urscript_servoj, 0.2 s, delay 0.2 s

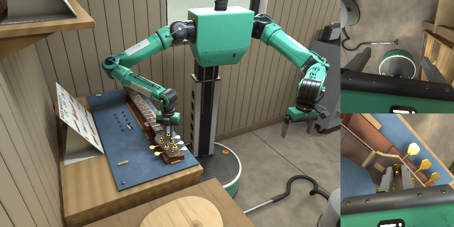R joints 28 69 -51 117 63 -81 -112, 436 -380 83, 0 0 -100, 42 91 0, 18. L joints 68 21 -66 72 66 -98 45, 702 130 197, 0 0 -100, 0 -100 0, 110. Torso joints 788. Base. Camera 1442 -557 833, -84 16 -52, 20 98 -2
servoj([0.4913, 1.1968, -0.8975, 2.0471, 1.1007, -1.4079, -1.9503]) # right
rq_move(212) # right
servoj([1.1896, 0.3720, -1.1492, 1.2640, 1.1453, -1.7102, 0.7871]) # left
rq_move(0) # left
set_torso([0.788])
set_base([0.000, 0.000, 0.0000])

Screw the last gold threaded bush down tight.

servoj([0.4885, 1.1936, -0.8934, 2.0465, 1.0987, -1.4117, -1.9142]) # right
rq_move(255) # right
set_base([0.000, 0.000, -0.0003])
